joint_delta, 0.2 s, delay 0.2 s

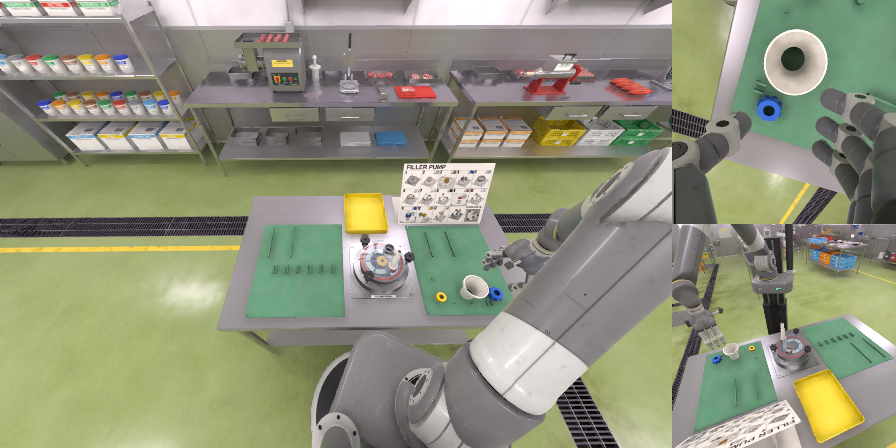R joints 16 35 -9 105 -4 48 -86, 553 -210 178, -1 0 -100, 72 70 0, 65, tips 0 -45 175, 30 43 178, 0 43 178, -30 43 178. Torso joints 905. Base. Camera 8 187 910, 55 25 -80, 41 -91 0

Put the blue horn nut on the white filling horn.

R547578501433517482491501t500500500i500500500m500500500r500500500 B500500500
